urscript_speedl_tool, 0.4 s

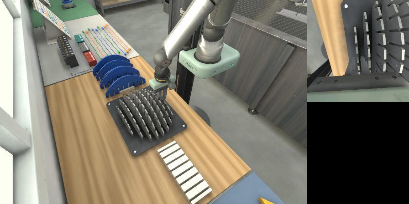R 29 592 572, 0 100 0, -86 0 -51, 15. Base. Camera 674, -2 74 68, 100 2 0

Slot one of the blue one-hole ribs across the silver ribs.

speedl(in_tool([-0.114, 0.018, -0.162, -0.01, 0.00, 0.39]), a=5)
rq_move(219)
set_base([0.000, 0.000, 0.000])
